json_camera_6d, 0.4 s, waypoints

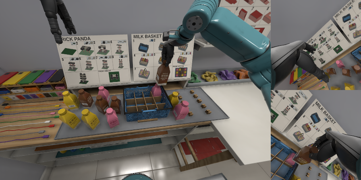R 155 -144 461, 1 71 71, -8 -70 71, 22, tips 15 27 124, 21 65 125, 3 64 126. L -225 -182 293, 0 72 69, 18 68 -71, 96, tips 15 12 123, 21 -106 124, 4 -106 125. Camera 514, 0 -72 -69
{"right": {"position": [0.155, -0.144, 0.461], "rotation": [-0.997, 0.064, -0.053, -0.082, -0.702, 0.707], "gripper": 0.022, "thumb": [0.015, 0.027, 0.124], "index": [0.021, 0.065, 0.125], "middle": [0.003, 0.064, 0.126]}, "left": {"position": [-0.225, -0.182, 0.293], "rotation": [0.984, -0.122, 0.128, 0.176, 0.683, -0.709], "gripper": 0.096, "thumb": [0.015, 0.012, 0.123], "index": [0.021, -0.106, 0.124], "middle": [0.004, -0.106, 0.125]}}

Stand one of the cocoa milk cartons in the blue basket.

{"right": {"position": [0.085, -0.128, 0.455], "rotation": [-0.995, 0.082, -0.055, -0.097, -0.710, 0.697], "gripper": 0.008, "thumb": [0.017, 0.055, 0.114], "index": [0.021, 0.047, 0.119], "middle": [0.004, 0.049, 0.119]}, "left": {"position": [-0.226, -0.182, 0.293], "rotation": [0.984, -0.122, 0.127, 0.176, 0.683, -0.709], "gripper": 0.096, "thumb": [0.015, 0.012, 0.123], "index": [0.021, -0.106, 0.124], "middle": [0.004, -0.106, 0.125]}}
